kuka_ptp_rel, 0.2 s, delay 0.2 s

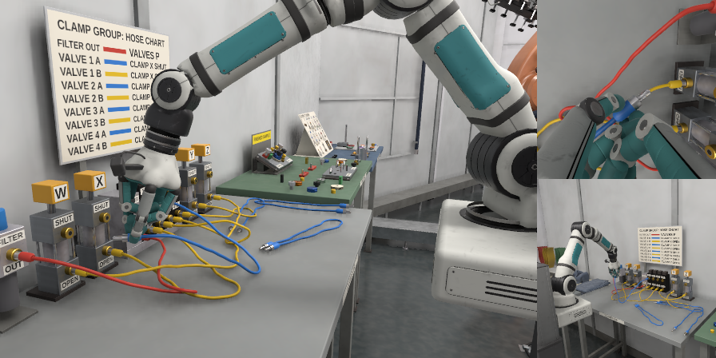R joints -23 30 91 8 41 67, 654 282 148, 24 21 -95, 66 -75 0, 9, tips 0 -17 151, -20 6 93, 7 8 147, -6 9 147, 12 4 124. Torso joints 670. Base. Camera 159 806 393, 40 -89 -22, -91 -41 1

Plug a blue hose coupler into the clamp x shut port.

PTP_REL {A1 0.89, A2 0.81, A3 -1.10, A4 -1.52, A5 0.12, A6 4.34}
GRIP(0.0)
